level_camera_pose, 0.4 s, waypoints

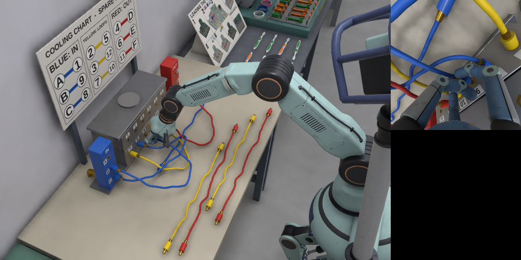R -158 1110 1009, -34 93 12, -88 -36 31, 16, tips 0 28 102, 8 1 129, -11 -1 130. Base. Camera 2014, -1 72 69, 100 1 0
R460777502466593512412464531016t500500500i500500500m500500500 B500500500

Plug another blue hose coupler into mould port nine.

R459778504466593512412464531002i483500488m515499491
